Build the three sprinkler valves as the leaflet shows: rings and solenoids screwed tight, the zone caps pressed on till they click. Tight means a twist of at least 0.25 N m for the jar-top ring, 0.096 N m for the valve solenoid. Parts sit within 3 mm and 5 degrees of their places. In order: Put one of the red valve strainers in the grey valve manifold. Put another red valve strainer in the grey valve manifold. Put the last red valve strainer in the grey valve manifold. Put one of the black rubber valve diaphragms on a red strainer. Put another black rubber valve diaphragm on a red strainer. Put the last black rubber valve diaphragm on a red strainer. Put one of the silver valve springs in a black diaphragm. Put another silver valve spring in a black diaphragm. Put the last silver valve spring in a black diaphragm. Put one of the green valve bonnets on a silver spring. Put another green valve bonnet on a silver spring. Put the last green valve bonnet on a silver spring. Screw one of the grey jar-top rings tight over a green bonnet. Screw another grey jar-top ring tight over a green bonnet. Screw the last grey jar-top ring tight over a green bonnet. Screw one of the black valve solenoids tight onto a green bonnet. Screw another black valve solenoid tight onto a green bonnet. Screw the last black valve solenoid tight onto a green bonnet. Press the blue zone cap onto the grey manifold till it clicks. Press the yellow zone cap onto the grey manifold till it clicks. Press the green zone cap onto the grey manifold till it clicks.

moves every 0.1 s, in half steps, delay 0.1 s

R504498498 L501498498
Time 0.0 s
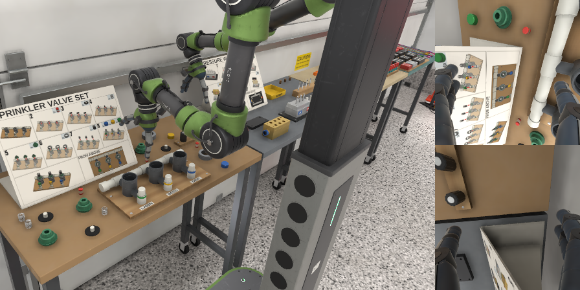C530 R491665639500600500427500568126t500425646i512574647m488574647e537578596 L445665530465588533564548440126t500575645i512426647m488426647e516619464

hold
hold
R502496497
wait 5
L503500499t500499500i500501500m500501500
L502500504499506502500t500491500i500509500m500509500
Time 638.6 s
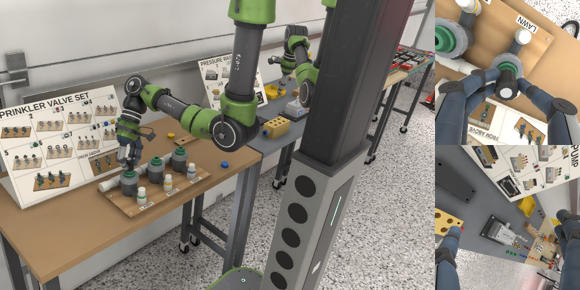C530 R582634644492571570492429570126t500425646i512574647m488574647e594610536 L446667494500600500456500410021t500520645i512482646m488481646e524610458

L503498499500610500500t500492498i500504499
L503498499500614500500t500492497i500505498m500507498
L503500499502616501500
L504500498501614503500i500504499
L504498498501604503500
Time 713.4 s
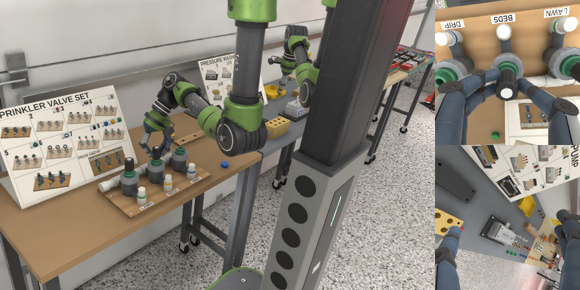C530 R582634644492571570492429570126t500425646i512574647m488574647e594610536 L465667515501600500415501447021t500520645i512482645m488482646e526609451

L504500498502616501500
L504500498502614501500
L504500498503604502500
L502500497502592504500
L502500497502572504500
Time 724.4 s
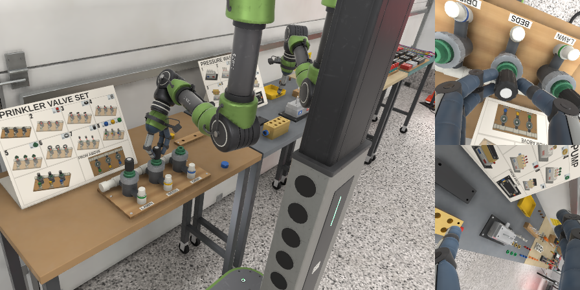C530 R582634644492571570492429570126t500425646i512574647m488574647e594610536 L465667514500600500451500413023t500520644i512480646m488480646e521610458

Lm500505499
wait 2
L501500498500512500500
L501500498500528500500
L501500498500550500500
L502500501500570500500
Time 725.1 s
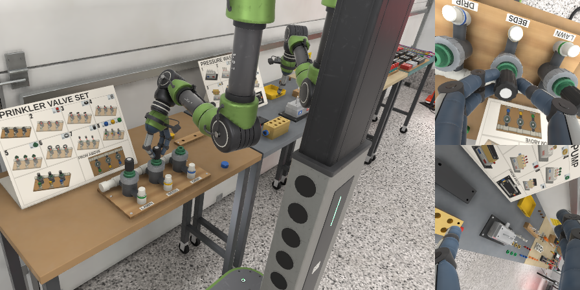C530 R582634644492571570492429570126t500425646i512574647m488574647e594610536 L465667514500600500443500418021t500519645i512481646m488481646e522610457

L503500499500588500500
L503498499502602501500
L503498499502610501500
L503498499502614501500
L504498498502616501500
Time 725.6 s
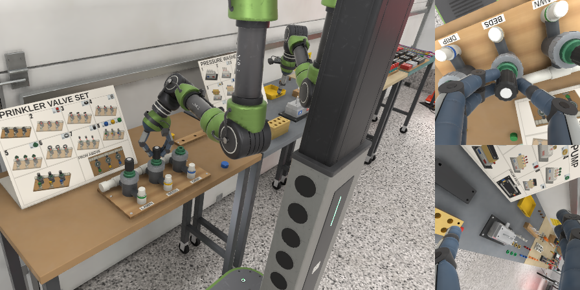C530 R582634644492571570492429570126t500425646i512574647m488574647e594610536 L465667514501600500403501477021t500519645i512482646m488481646e529608446

L504498498502614501500
L504498498502604501500
L504498498502592501500
L504498498502572501500t500492497i500502499m500503499
L502498497502554501500
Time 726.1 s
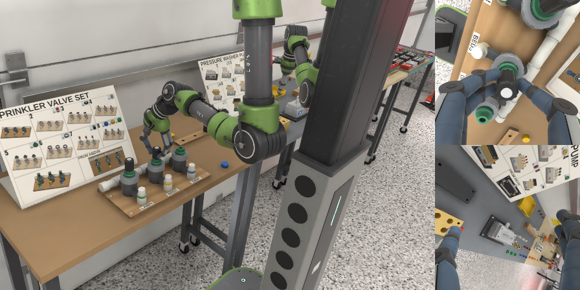C530 R582634644492571570492429570126t500425646i512574647m488574647e594610536 L465667515501600499409501541021t500520645i512482646m488482646e535606442

L502498497502532501500
hold
Li500503499
hold
hold
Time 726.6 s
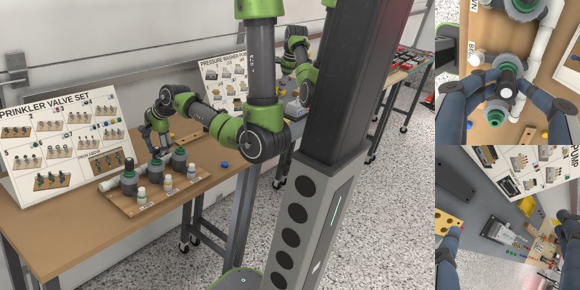C530 R582634644492571570492429570126t500425646i512574647m488574647e594610536 L465667515500600500418500558021t500520645i512482646m488481646e538606441

hold
Lt500496499i500501500m500502500
Lt500501500i500501500m500501500
Lt500502500i500498500m500499500
Lt500502500i500497500m500497500
Lt500503500i500495500m500495500
Lt500507500i500491500m500491500
Lt500508500i500492500
